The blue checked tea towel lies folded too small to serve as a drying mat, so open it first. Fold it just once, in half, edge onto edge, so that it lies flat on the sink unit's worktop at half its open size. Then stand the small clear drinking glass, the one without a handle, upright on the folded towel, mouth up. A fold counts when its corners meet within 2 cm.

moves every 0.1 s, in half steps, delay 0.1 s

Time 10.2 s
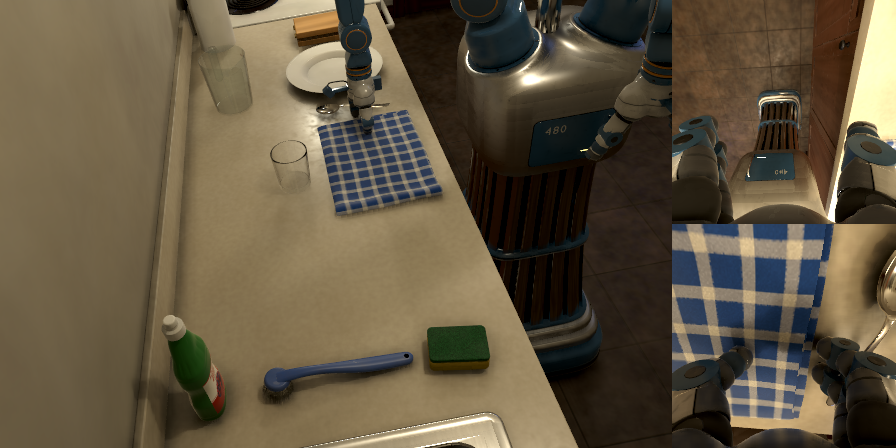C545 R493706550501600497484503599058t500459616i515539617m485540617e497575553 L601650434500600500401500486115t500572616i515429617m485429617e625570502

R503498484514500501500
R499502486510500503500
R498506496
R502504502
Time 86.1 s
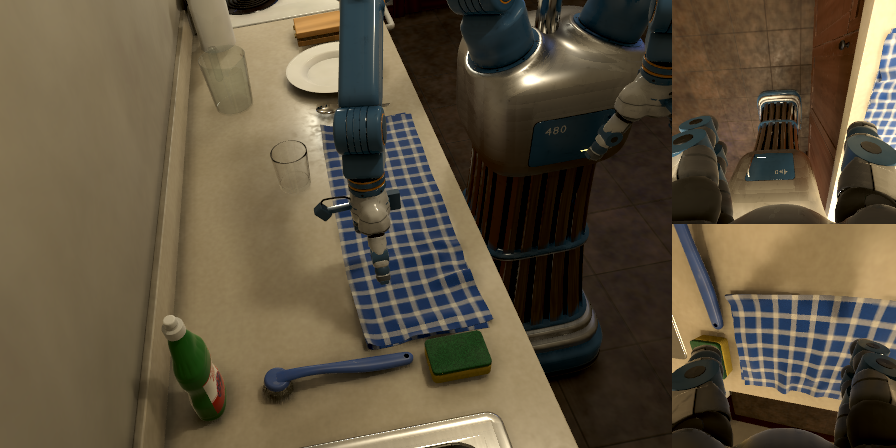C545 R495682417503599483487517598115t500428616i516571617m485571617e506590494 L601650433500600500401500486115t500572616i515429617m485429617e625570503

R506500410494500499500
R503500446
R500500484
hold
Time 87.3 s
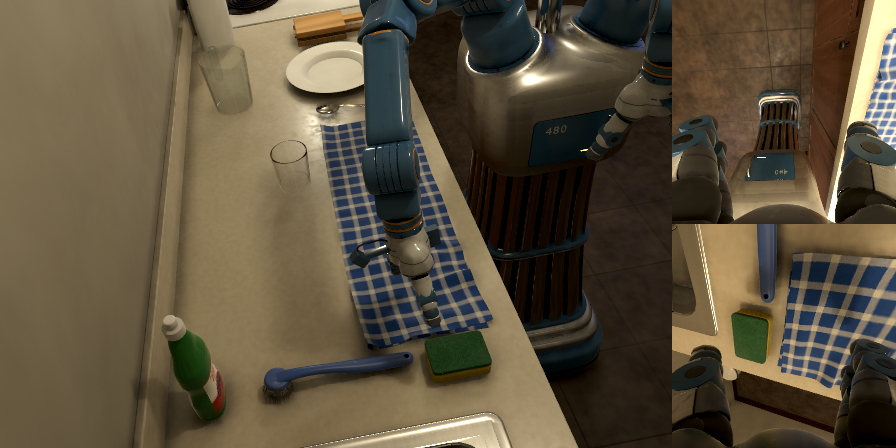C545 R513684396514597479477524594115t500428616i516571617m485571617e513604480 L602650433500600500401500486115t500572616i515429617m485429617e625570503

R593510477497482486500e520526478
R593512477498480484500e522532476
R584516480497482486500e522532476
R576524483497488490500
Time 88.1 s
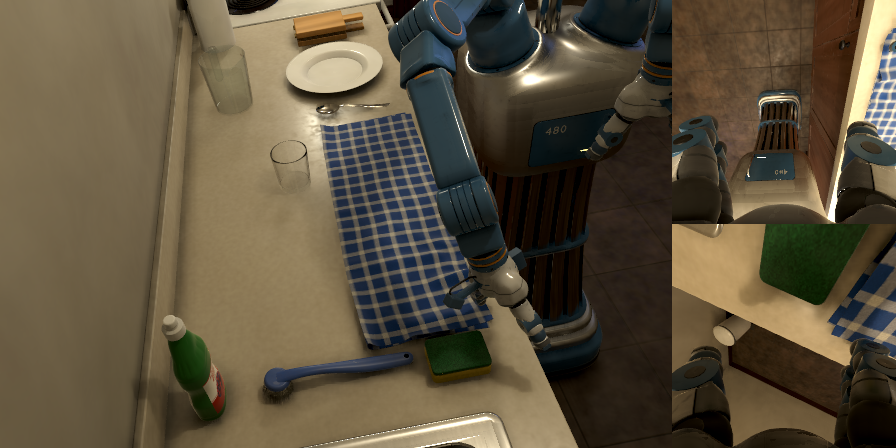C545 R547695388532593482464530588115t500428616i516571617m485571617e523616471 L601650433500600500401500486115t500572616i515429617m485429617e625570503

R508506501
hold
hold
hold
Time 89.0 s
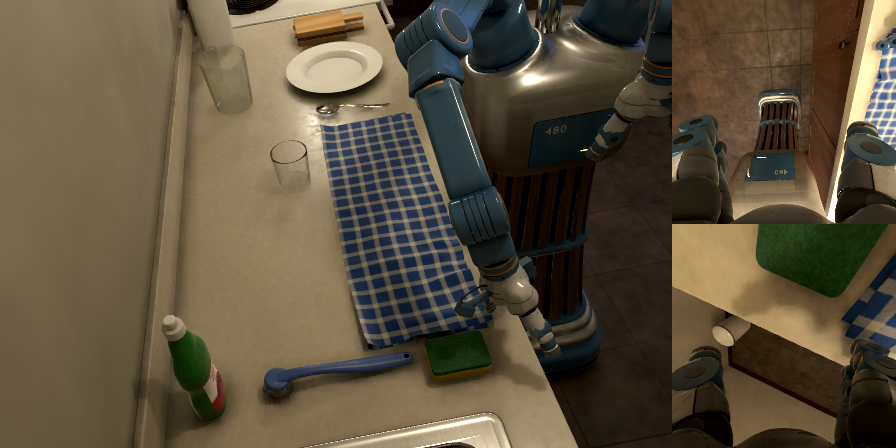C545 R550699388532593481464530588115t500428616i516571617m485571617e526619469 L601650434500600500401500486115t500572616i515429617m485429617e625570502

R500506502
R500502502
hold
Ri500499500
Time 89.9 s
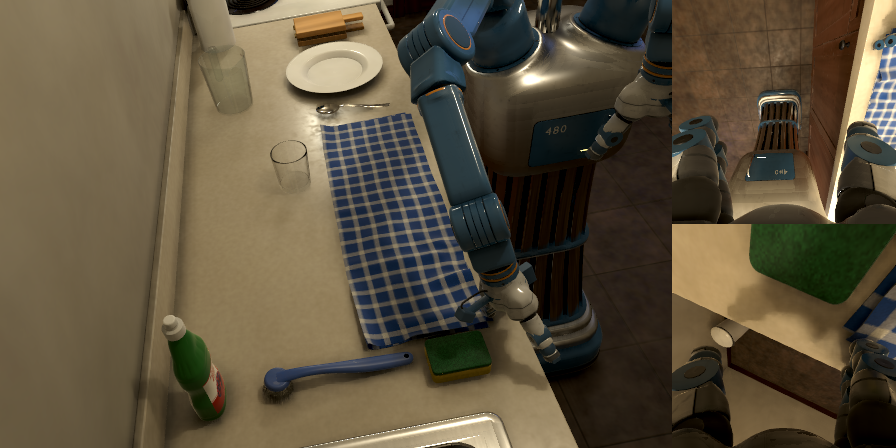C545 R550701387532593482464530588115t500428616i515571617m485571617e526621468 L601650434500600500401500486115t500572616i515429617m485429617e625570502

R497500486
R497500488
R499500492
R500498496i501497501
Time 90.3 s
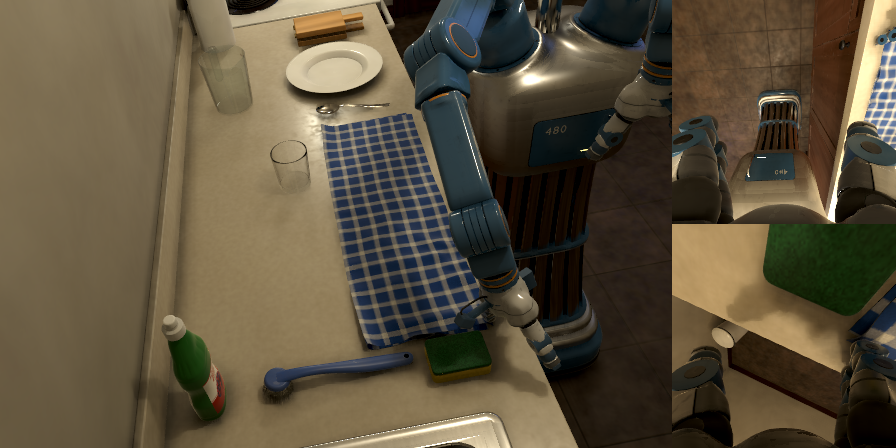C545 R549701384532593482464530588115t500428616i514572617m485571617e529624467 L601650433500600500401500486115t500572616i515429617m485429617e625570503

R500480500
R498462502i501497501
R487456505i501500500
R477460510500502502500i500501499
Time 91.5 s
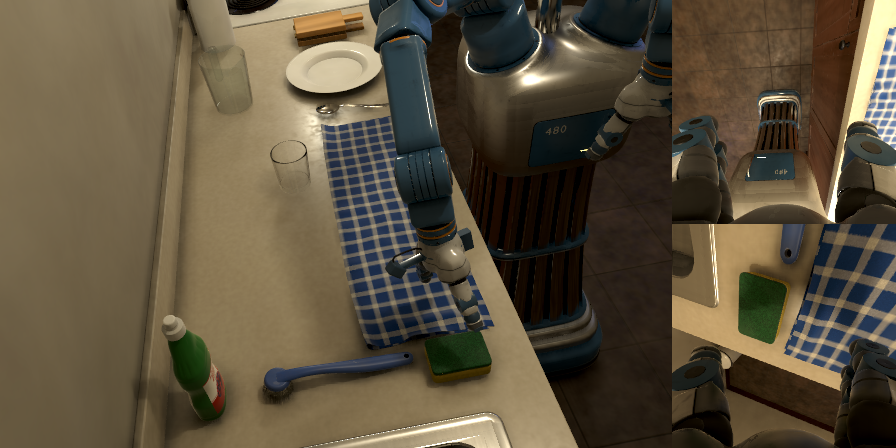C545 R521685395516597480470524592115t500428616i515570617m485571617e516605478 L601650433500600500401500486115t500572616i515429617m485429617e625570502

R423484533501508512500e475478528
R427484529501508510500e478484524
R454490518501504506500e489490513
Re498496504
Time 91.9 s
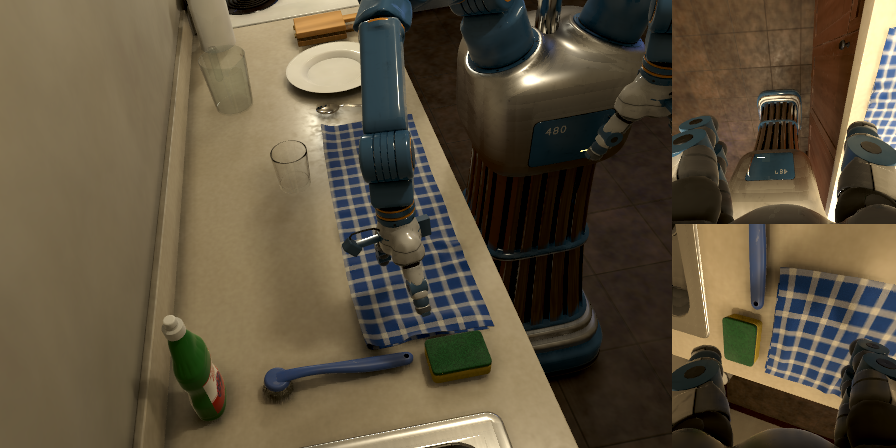C545 R505682402506598480473521594115t500428616i515570617m485571617e511599484 L601650434500600500401500486115t500572616i515429617m485429617e625570503

hold
hold
R480490538504492502500t500502500i500497500m500497500
R460482579506482505500t500505500i500495500m500495500
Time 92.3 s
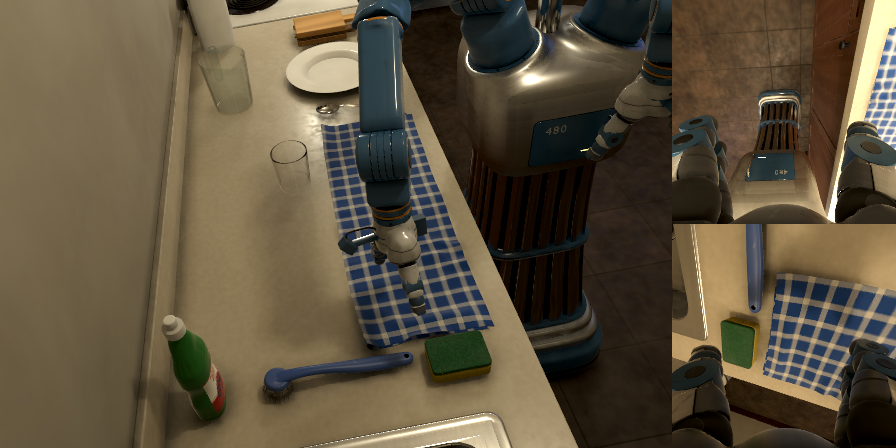C545 R504682403506598481472520594115t500428616i515570617m485571617e511599484 L601650433500600500401500486115t500572616i515429617m485429617e625570502

R453480592508478505500t500505500i500495500
R453480592510478505500t500502500i500499500m501500500e473462558
R456482588510478505500t500506502i500495501m500496501
R456482588510478503500t500501500i500499500m500499500
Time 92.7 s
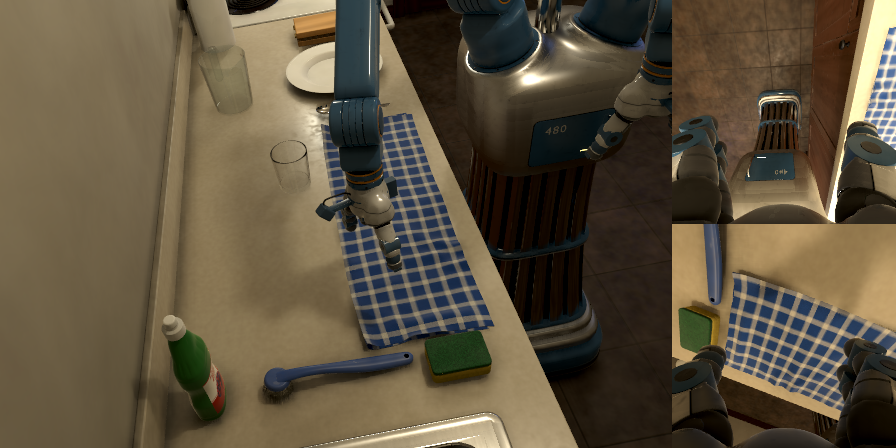C545 R494678423504599487457514589110t500433616i515566618m485567618e505589496 L601650434500600500401500486115t500572616i515429617m485429617e625570502

R453480590508478503500t500505501i500496501m500496501
R453480592508478505500t500508502i500494502m500494502
R455482590510478505500t500498499i500501499m500500499
R456484588510478505500e495472550
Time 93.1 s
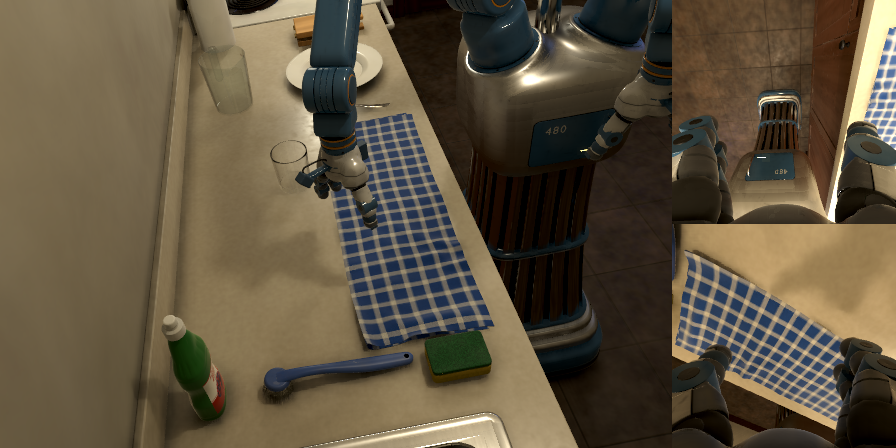C545 R483674443503600494441507581100t500439618i515561619m485562619e503581508 L601650434500600500401500486115t500572616i515429617m485429617e625570502

R456486586508480505500e495474550
R454488586508486505500e502474546
R456492586503500506500
R458498586497516508500i500501500
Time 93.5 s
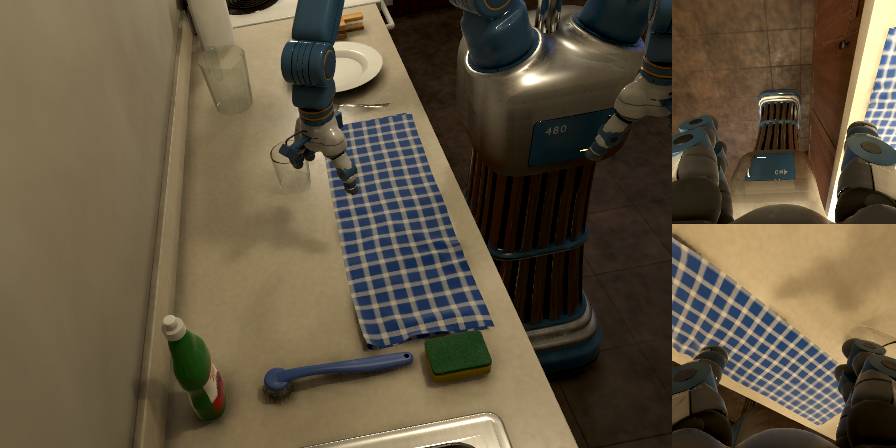C545 R474671463499600499432500573107t500434616i515564617m485564617e503574519 L601650434500600500401500486115t500572616i515429617m485429617e625570502

R458502584493522507500
R458504582493524507500
R458504582495524510500
R460506583495522510500
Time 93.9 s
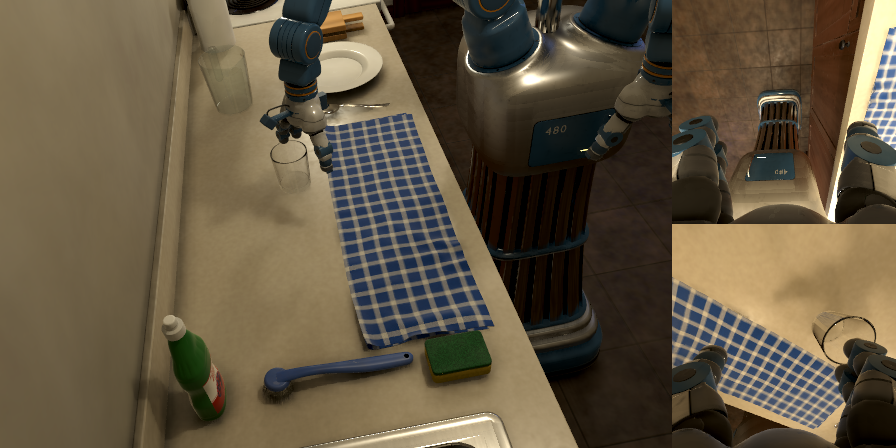C545 R464672481492600495445500584108t500434616i515565617m485564617e506568528 L601650434500600500401500486115t500572616i515429617m485429617e625570502

R463510575495522510500
R466516565495522508500
R475528550495514506500
R483536533498506504500
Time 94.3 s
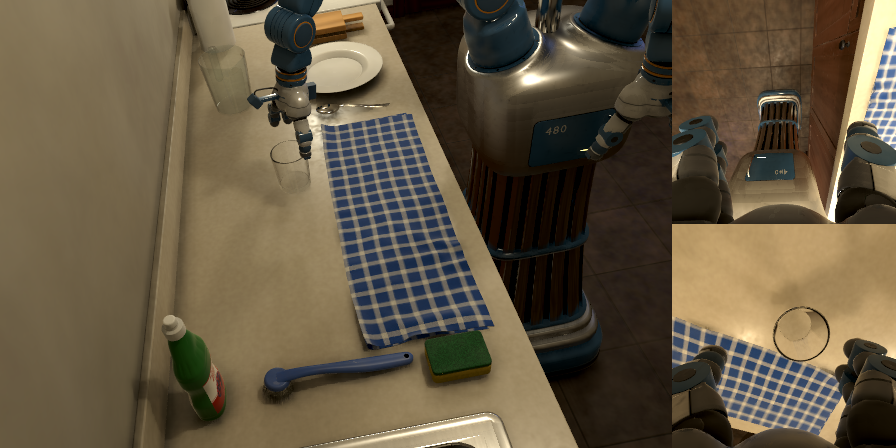C545 R456675497485599493459500591108t500434616i515565617m485564617e508565533 L601650434500600500401500486115t500572616i515429617m485429617e625570502

R492524517
R497508506
hold
hold
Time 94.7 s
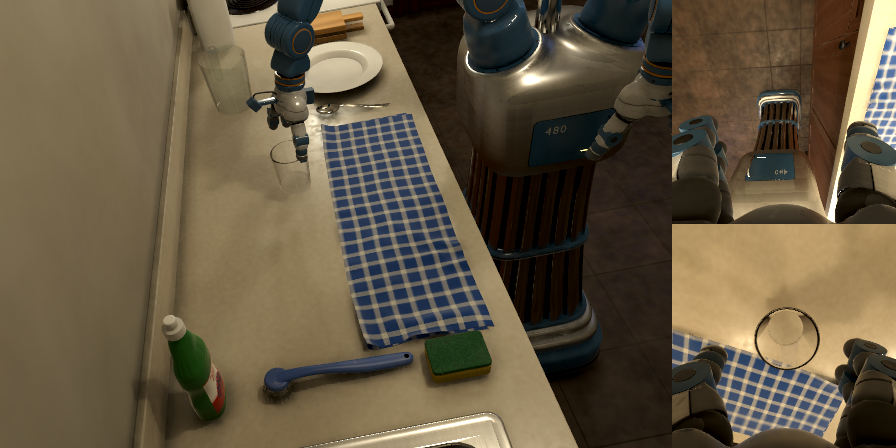C545 R455679500484598493460500592108t500434616i515565617m485564617e505567533 L601650433500600500401500486115t500572616i515429617m485429617e625570503

R496514502500502500500e488510503
R494530503
R494534503
R496534502
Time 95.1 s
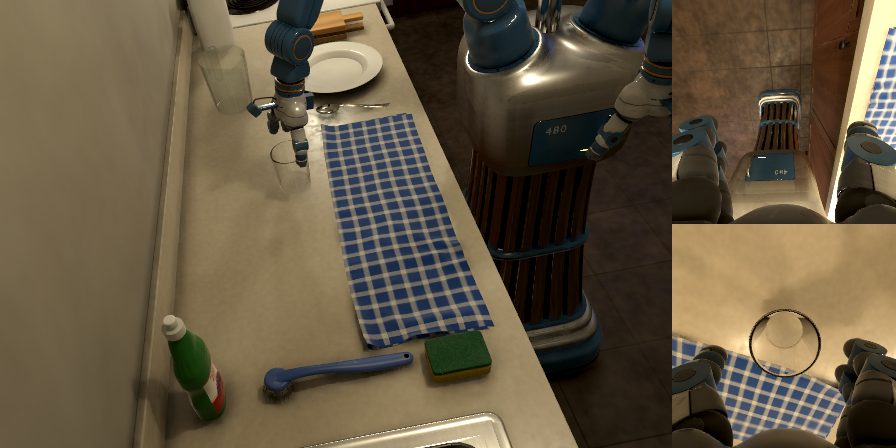C545 R454683501484598493461500592108t500434616i515565617m485564617e503569534 L601650434500600500401500486115t500572616i515429617m485429617e625570502

R496532500500500500500
R496532498
R496532498
R496530500
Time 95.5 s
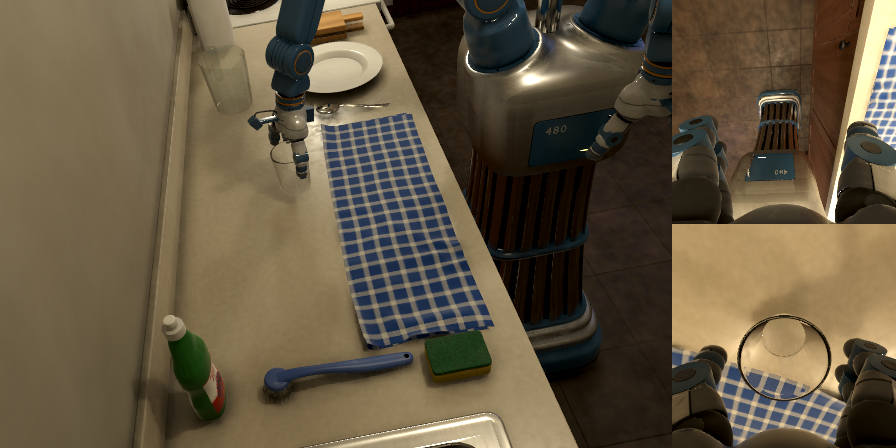C545 R453691500484598493461500592108t500434616i515565617m485564617e499574532 L601650434500600500401500486115t500572616i515429617m485429617e625570502

R498518500
hold
R500500500
hold
Rt500503500i500497500m500497500
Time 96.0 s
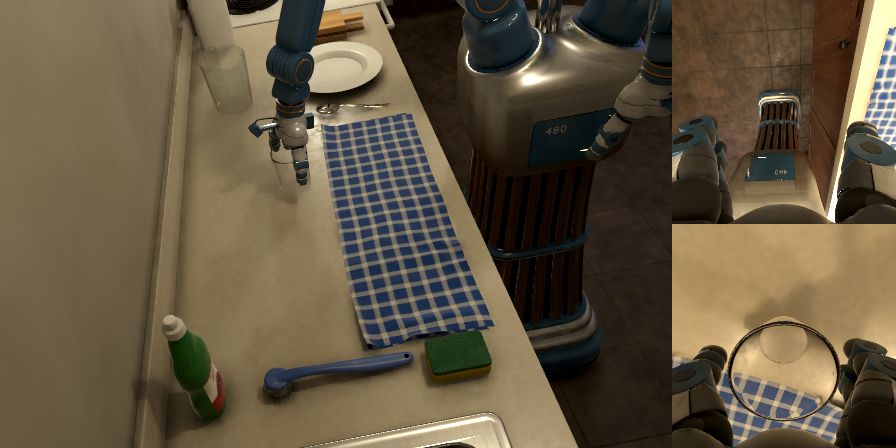C545 R453694500484598493461500592108t500434616i515565617m485564617e496577530 L601650434500600500401500486115t500572616i515429617m485429617e625570502

Rt500505500i500495500m500495500
Rt500505500i500495500m500495500
Rt500505500i500495500m500495500
Rt500505500i500495500m500495500
Rt500505500i500495500m500495500
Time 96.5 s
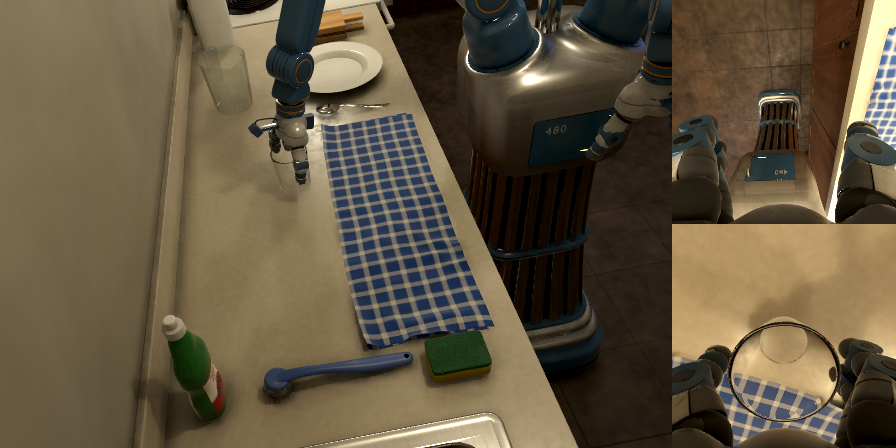C545 R453694500484598493461500592097t500439616i515560617m485559617e496577530 L601650434500600500401500486115t500572616i515429617m485429617e625570502

Rt500505500i500495500m500495500
Rt500505500i500495500m500495500
Rt500505500i500494500m500495500
Rt500505500i500494500m500495500
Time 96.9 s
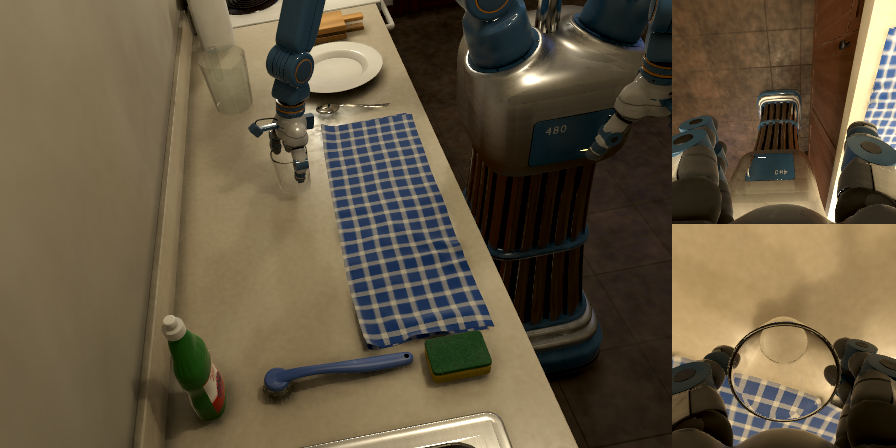C545 R453694500484598493461500592086t500445616i515554617m485554617e496577530 L601650434500600500401500486115t500572616i515429617m485429617e625570502

Rt500505500i500495500m500495500
Rt500505500i500495500m500495500
Rt500505500i500495500m500495500
Rt500505500i500495500m500495500
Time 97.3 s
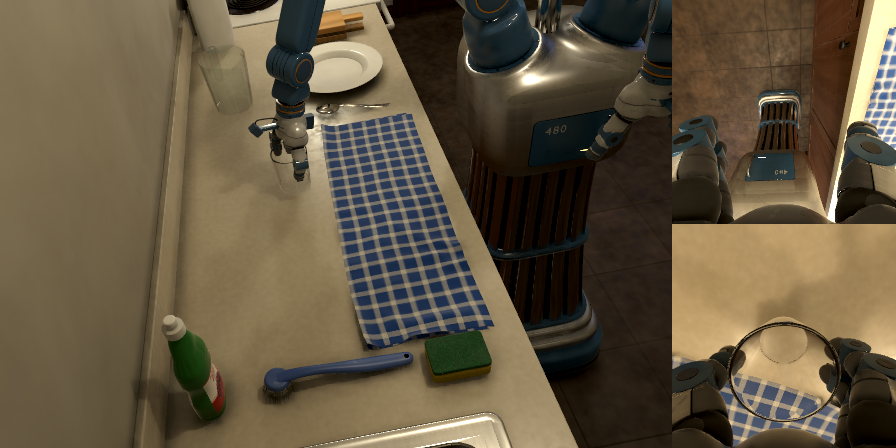C545 R453694500484598493461500592075t500451616i515548617m485548617e496577530 L601650434500600500401500486115t500572616i515429617m485429617e625570502

Rt500499500i500495500m500495500
Rt500501500i500499500m500499500
Rt500507500i500496500m500495500
Rt500514498i500491499m500491499
Rt500518496i500487498m500487498
Rt500517497
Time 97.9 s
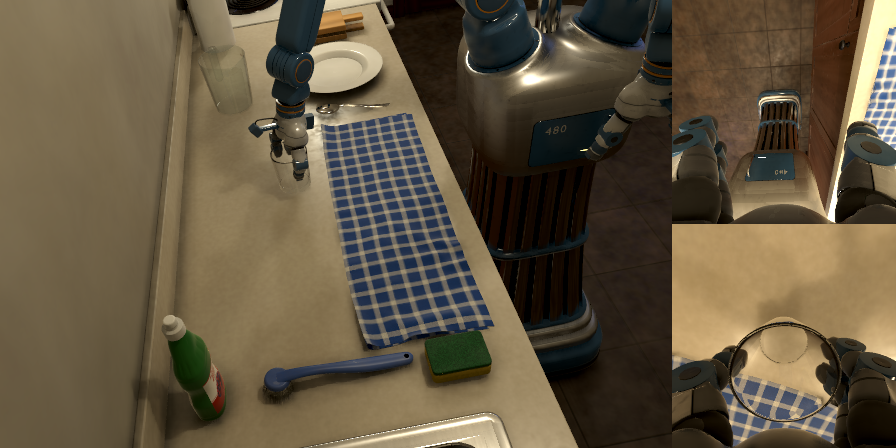C545 R453694500484598493461500592069t500453616i515544617m485545617e496577530 L601650433500600500401500486115t500572616i515429617m485429617e625570502

Rt500517497i499486498m500485498
Ri499485498
hold
R502496500
R506478499
R513458495
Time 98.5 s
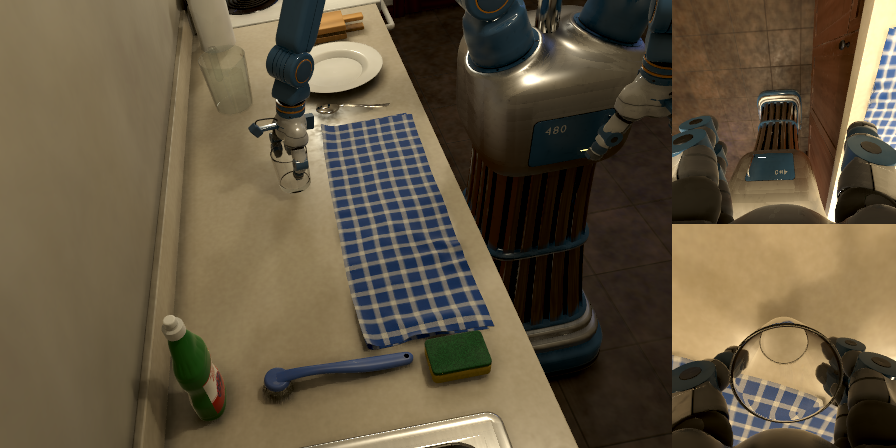C545 R453694500484598493461500592067t500455616i516544617m485545617e496577530 L601650433500600500401500486115t500572616i515429617m485429617e625570502

R525450490
R542452482
R559462473500498500500
R571472469500492500500
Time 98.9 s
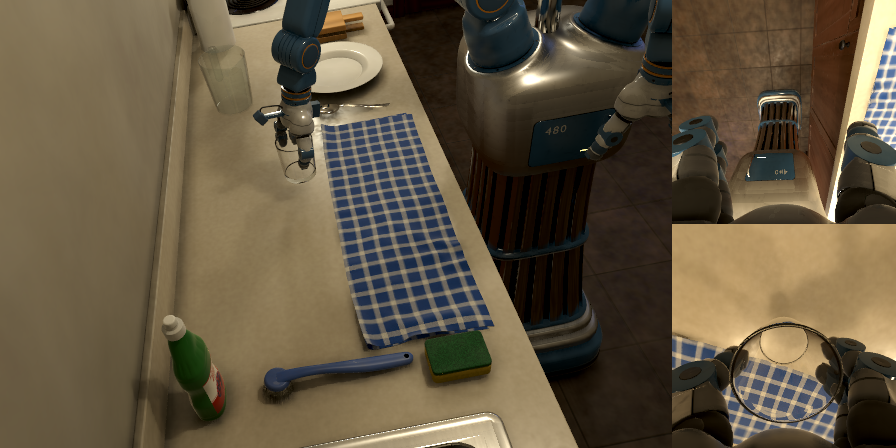C545 R458685498484598493461500592067t500455616i515544617m485545617e503570531 L601650434500600500401500486115t500572616i515429617m485429617e625570502

R580482463500486500500
R586490462500484500500e527482494
R588498460500482498500
R586504462500480498500
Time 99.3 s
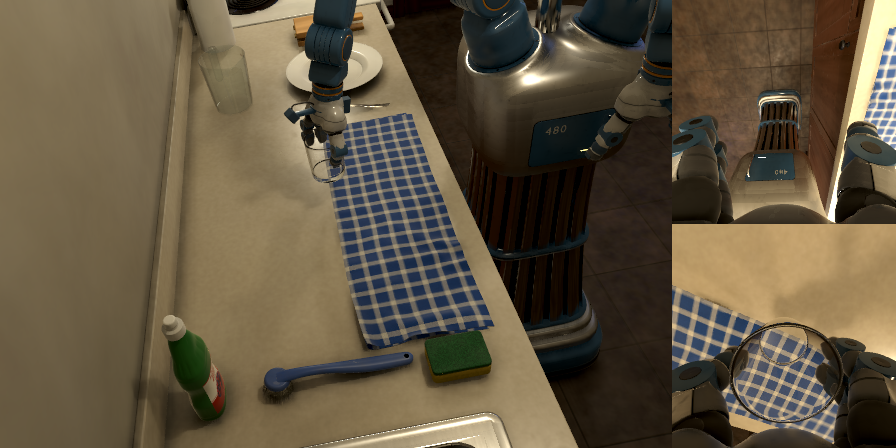C545 R476681490484598492453500588067t500455616i515544617m485545617e511564529 L601650433500600500401500486115t500572616i515429617m485429617e625570502

R580510463500482500500
R573516469500486500500
R561524476
R546530480
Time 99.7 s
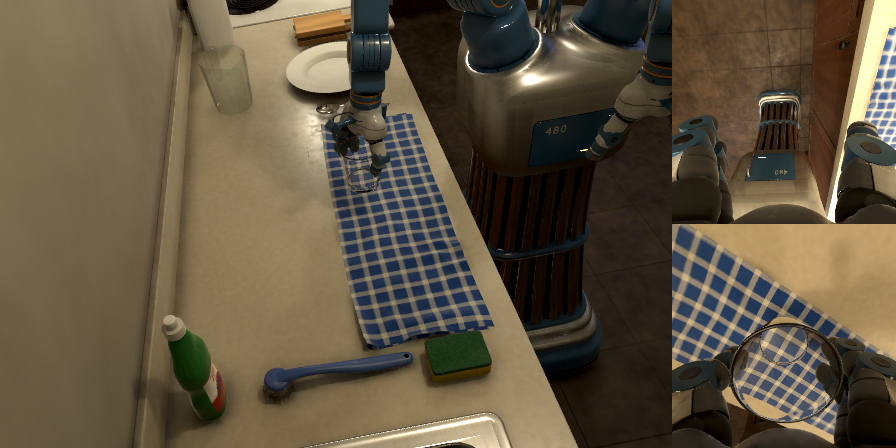C545 R493683481486598490442500581067t500455616i515544617m484545617e514563524 L601650433500600500401500486115t500572616i515429617m485429617e625570503

R529528487
R519524494e514510457
R514520497m502485498e535502443
R510518497e542504442
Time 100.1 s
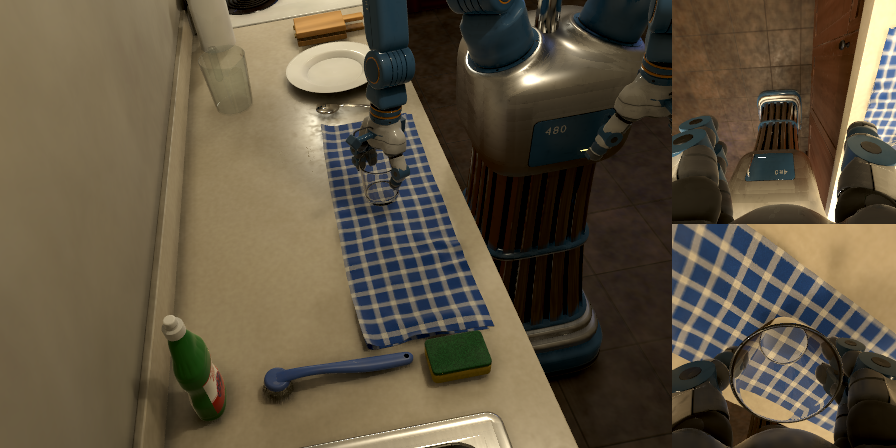C545 R501690478486599490441500581067t500455616i515544617m484545617e515566515 L601650433500600500401500486115t500572616i515429617m485429617e625570503

R504518498e537508449
Re523506470
hold
hold
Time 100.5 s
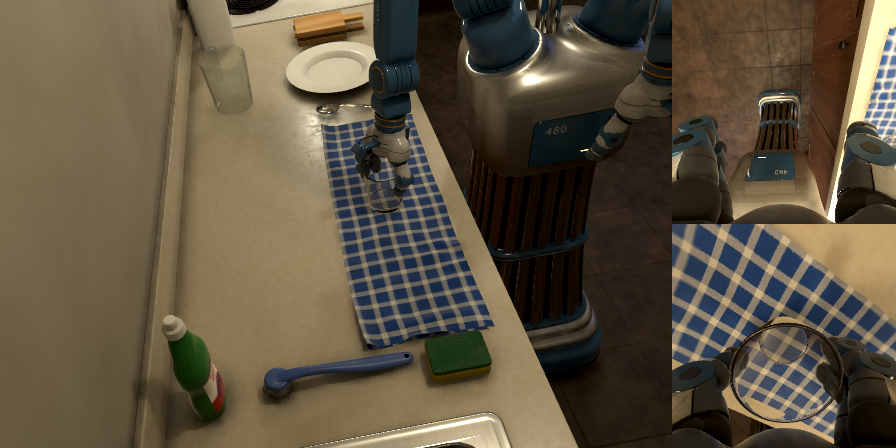C545 R502694478486599490441500581067t500455616i516544617m485545617e522567505 L601650433500600500401500486115t500572616i515429617m485429617e625570503

hold
R500500500t500512498i499489498m501489498
Rt500504500i500496500m500496500
Rt500499500i500501500m500501500
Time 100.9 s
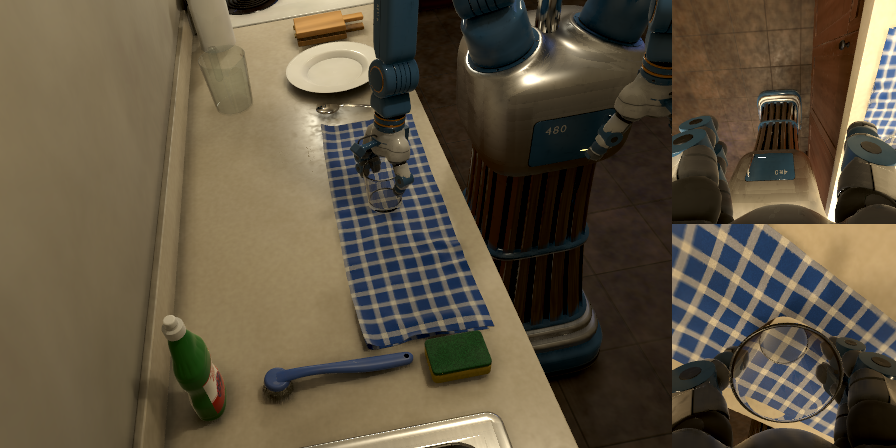C545 R502694478486599490441500581067t500454616i516544617m485545617e522567504 L601650433500600500401500486115t500572616i515429617m485429617e625570502

Rt500499500
Rt500499500i500502500m500502500
Rt500498500i500502500m500502500
Rt500495500i500506500m500506500
Rt500488500i499511500m500511500
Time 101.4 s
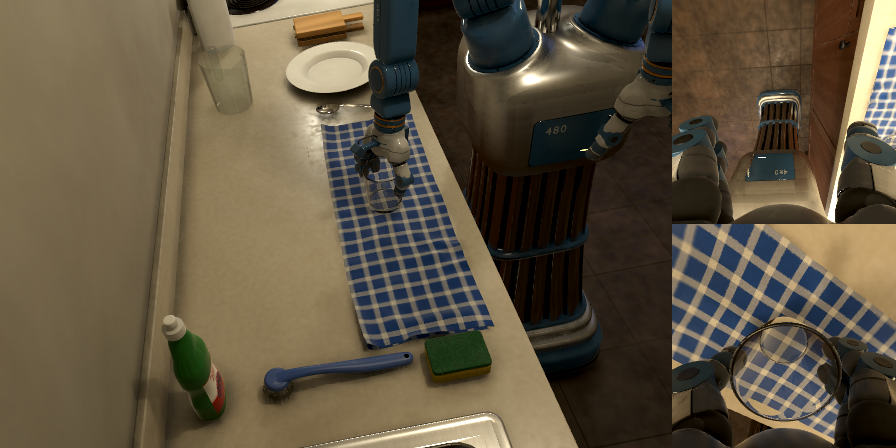C545 R502694478486598490441500581073t500451616i516546617m485547617e522567504 L601650433500600500401500486115t500572616i515429617m485429617e625570502

Rt500486500i499514500m500513500
hold
Rt500495500
Rt500498500
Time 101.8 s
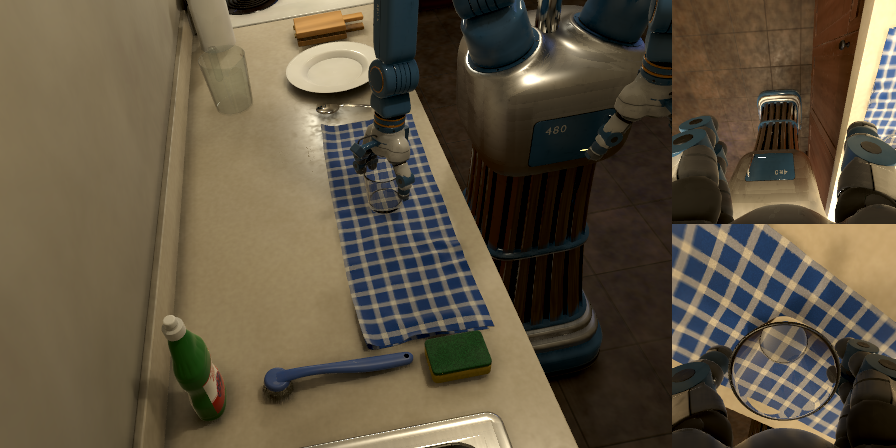C545 R502694478486598490441500581097t500439616i515559618m485559618e522567504 L601650433500600500401500486115t500572616i515429617m485429617e625570502

hold
hold
R502476500
R502452500
R500442504
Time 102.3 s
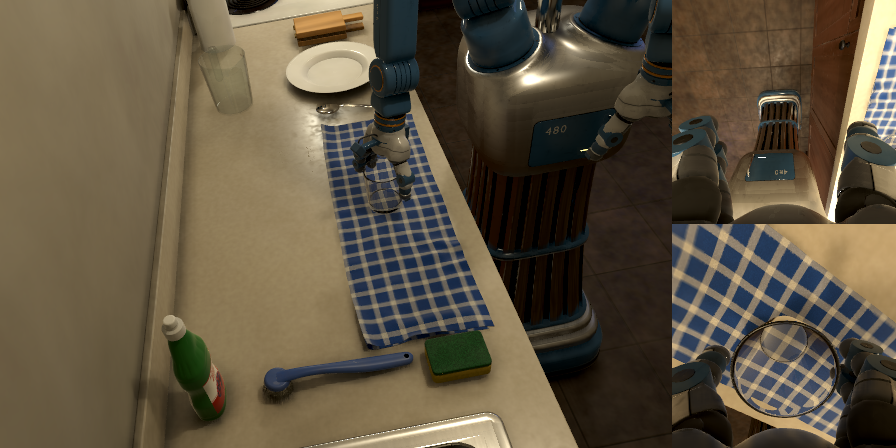C545 R502692477486599490441500581102t500437616i515561618m485561618e521566507 L601650433500600500401500486115t500572616i515429617m485429617e625570502

R502438504
R500430500
R500422498
R500414500
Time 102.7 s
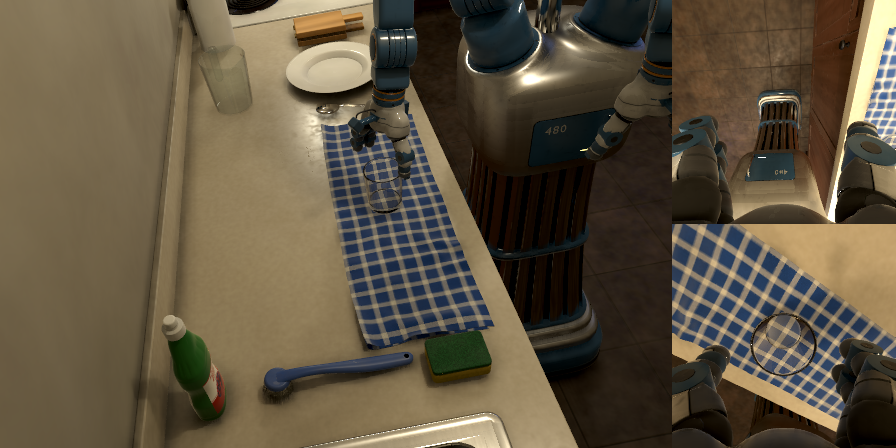C545 R502677478486598490441500581102t500437616i515561618m485561618e522558523 L601650433500600500401500486115t500572616i515429617m485429617e625570502

R500416500
R500448500
hold
R498500498
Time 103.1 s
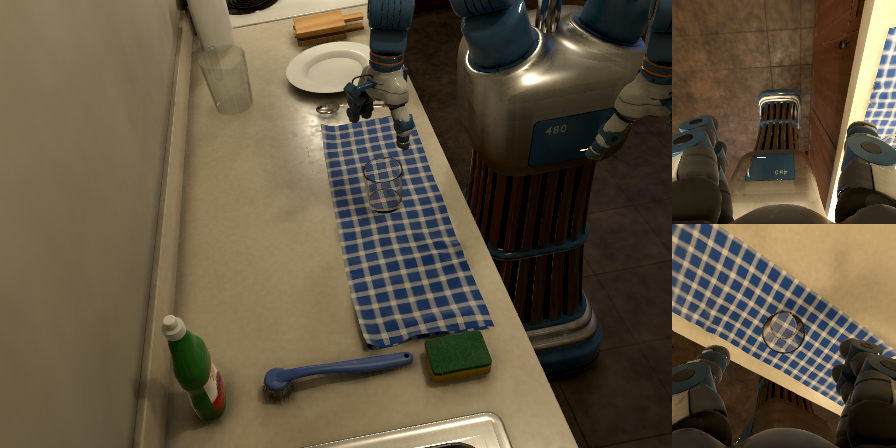C545 R502661478486598489441500581102t500437616i515561618m485561618e527553536 L602650434500600500401500486115t500572616i515429617m485429617e625570502

hold
hold
hold
hold
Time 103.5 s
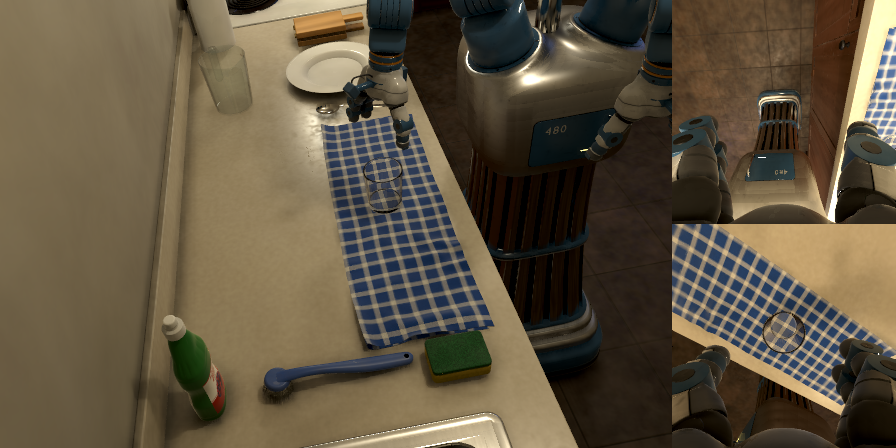C545 R502661478486598490441500581102t500437616i515561618m485561618e527553536 L601650434500600500401500486115t500572616i515429617m485429617e625570502

hold
hold
hold
hold
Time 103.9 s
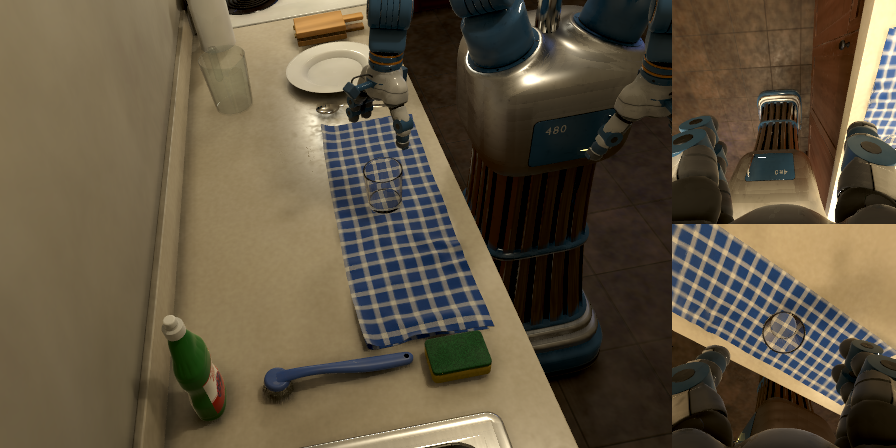C545 R502661478486598490441500581102t500437616i515561618m485561618e527553536 L601650433500600500401500486115t500572616i515429617m485429617e625570502

hold
hold
hold
hold
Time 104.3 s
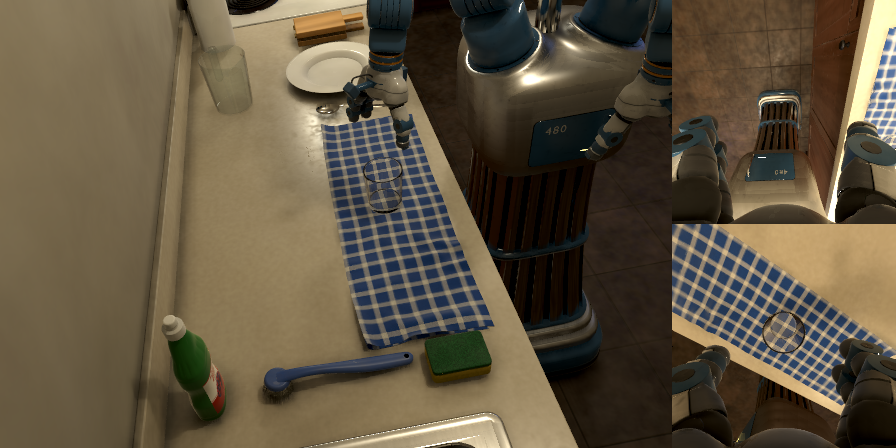C545 R502661478486598490441500581102t500437616i515561618m485561618e527553536 L601650433500600500401500486115t500572616i515429617m485429617e625570502

hold
hold
hold
hold
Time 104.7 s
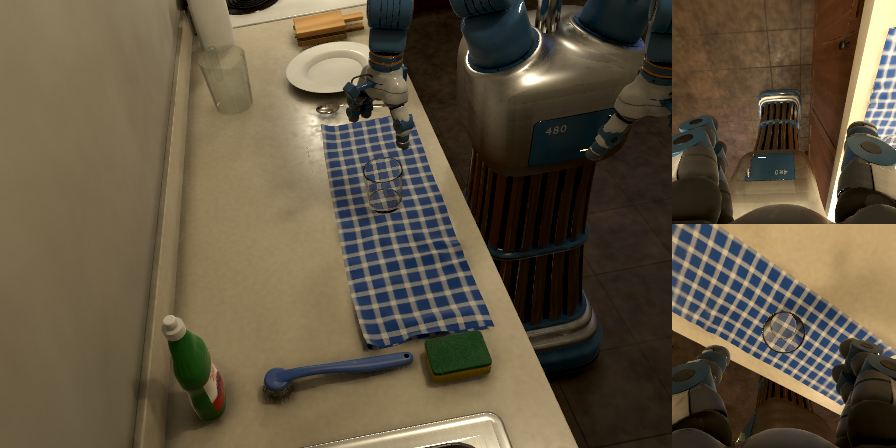C545 R502661478486598490441500581102t500437616i515561618m485561618e527553536 L601650433500600500401500486115t500572616i515429617m485429617e625570502

done
